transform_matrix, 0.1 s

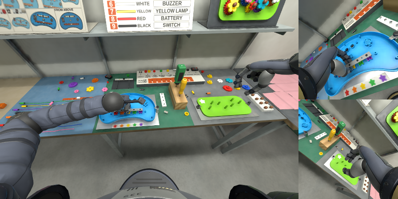R 420 -361 267, 0 0 -100, 97 24 0, 26, tips 15 26 125, 24 67 125, 6 67 126, -10 40 66, -21 39 59. L 470 123 57, 1 0 -100, -100 -9 -1, 13, tips 15 -33 124, 24 -60 125, 6 -61 125, -10 -41 59, -21 -41 53. Base. Head 0 49. Camera 128 0 534, 66 0 -75, 0 -100 0
right matrix: -0.243 0.970 0.001 0.420 0.970 0.243 0.001 -0.361 0.000 0.001 -1.000 0.267; gripper: 0.026; thumb: 0.015 0.026 0.125; index: 0.024 0.067 0.125; middle: 0.006 0.067 0.126; ring: -0.010 0.040 0.066; little: -0.021 0.039 0.059
left matrix: 0.089 -0.996 0.006 0.470 -0.996 -0.089 0.000 0.123 0.000 -0.006 -1.000 0.057; gripper: 0.013; thumb: 0.015 -0.033 0.124; index: 0.024 -0.060 0.125; middle: 0.006 -0.061 0.125; ring: -0.010 -0.041 0.059; little: -0.021 -0.041 0.053
base: 0.000 0.000 0.000
head: 0.000 0.851

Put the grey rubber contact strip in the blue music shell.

right thumb: 0.015 0.026 0.124
left matrix: 0.086 -0.996 0.003 0.468 -0.996 -0.086 0.000 0.124 0.000 -0.003 -1.000 0.052; gripper: 0.000; thumb: 0.016 -0.039 0.123; index: 0.023 -0.057 0.124; middle: 0.006 -0.058 0.124
head: 0.002 0.848
